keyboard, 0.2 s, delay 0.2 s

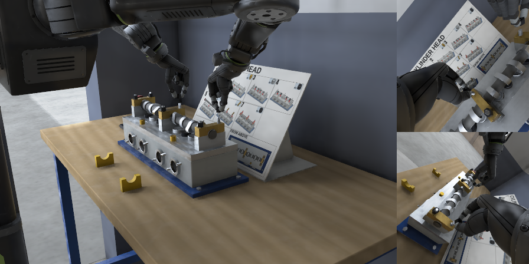R 44 241 975, 0 100 0, -52 0 85, 2, tips 14 29 104, 14 49 105, 6 38 53, -8 35 47, -18 35 42. L -64 241 1144, 0 100 0, -95 0 -30, 3, tips 14 -28 104, 13 -48 106, 6 -38 53, -8 -36 47, -18 -35 42. Base. Camera 442, -1 30 95, 100 3 0

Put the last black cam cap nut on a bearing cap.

R> x2 L> a1 x3
